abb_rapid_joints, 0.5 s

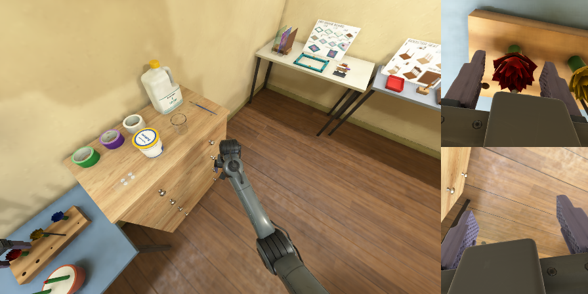R joints 31 -12 -28 73 17 -106 14, 545 0 905, 0 0 -100, 0 -100 0, 94. L joints 44 87 -112 43 -31 41 132, 121 848 838, 0 -1 -100, 88 -48 0, 66. Torso joints 633. Base. Camera 230 6 1594, 55 5 -83, 9 -100 0
T_ROB_R: MoveAbsJ [30.5,-12.0,-28.1,73.1,17.1,-106.1,13.6], vmax, fine, tool0;
T_ROB_R: g_MoveTo 94.0;
T_ROB_L: MoveAbsJ [43.9,86.5,-111.6,42.5,-30.6,41.0,131.6], vmax, fine, tool0;
T_ROB_L: g_MoveTo 66.0;
Set_torso [632.8];
Set_base [0.0,0.0,0.0];

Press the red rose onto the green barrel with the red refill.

T_ROB_L: MoveAbsJ [42.9,86.0,-111.7,42.2,-29.1,41.1,132.9], vmax, fine, tool0;
T_ROB_L: g_MoveTo 25.9;
